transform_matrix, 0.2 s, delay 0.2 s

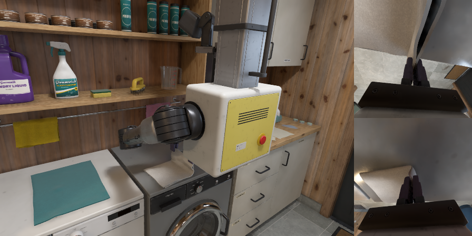R 465 -77 85, 0 8 -100, 3 -100 -8, 5. L 297 -82 86, 0 0 -100, 3 -100 0, 6. Base. Camera -469 577 653, 77 -55 -31, -57 -82 4
right matrix: 1.000 0.026 -0.004 0.465 0.026 -0.996 0.084 -0.077 -0.002 -0.084 -0.996 0.085; gripper: 0.005
left matrix: 1.000 0.028 0.001 0.297 0.028 -1.000 -0.004 -0.082 0.001 0.004 -1.000 0.086; gripper: 0.006
base: 0.000 0.000 0.000

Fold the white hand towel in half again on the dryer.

right matrix: 1.000 0.025 -0.001 0.464 0.025 -0.998 -0.057 -0.021 -0.002 0.057 -0.998 0.106; gripper: 0.004
left matrix: 1.000 0.028 0.006 0.295 0.028 -0.962 -0.272 -0.025 -0.002 0.272 -0.962 0.105; gripper: 0.007
